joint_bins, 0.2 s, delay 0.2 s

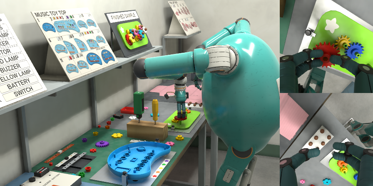R joints 79 102 -91 135 86 -64 -90, 285 -360 123, 0 0 -100, -77 64 0, 25, tips 0 -22 130, 12 21 131, -12 21 131. L joints 86 29 -89 119 -105 77 46, 276 -2 60, -1 0 -100, 47 -88 0, 12, tips 0 15 129, 12 -14 130, -12 -14 131. Torso joints 485. Base. Camera -389 1736 677, 45 -86 -25, -89 -45 -3

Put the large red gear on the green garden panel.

128 128 128 128 128 128 128 51 128 128 128 128 128 128 128 128 128 127 127 127 127 126 127 128 0 128 128 128 128 128 128 128 128 128 128 128 128 128
